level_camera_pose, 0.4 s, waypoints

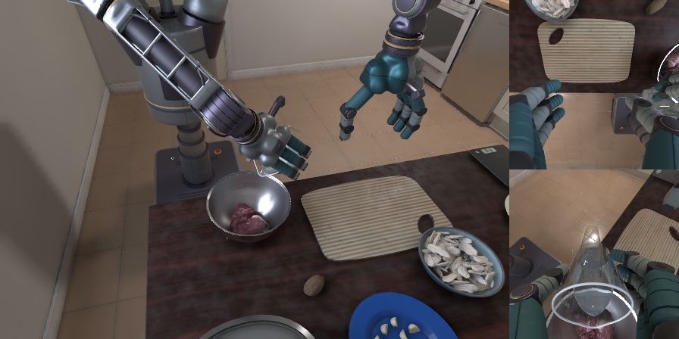R 87 626 710, 44 77 46, 74 -1 -68, 102, tips 0 -68 232, 37 46 234, 0 61 234, -37 53 234. L 349 532 720, 0 100 0, -97 0 -23, 144, tips 0 88 232, 37 -86 234, 0 -85 235, -37 -85 235. Camera 1597, 0 70 72, 100 0 0
R522657427544577546574499432102t500500500i500500500m500500500r500500500 L587633430500600500403500477144t500500500i500500500m500500500r500500500

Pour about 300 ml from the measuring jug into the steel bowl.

R521656427549570551573498432087t500523497i500490498m500488499r500485497 L587633430500600500403500477146t500501500
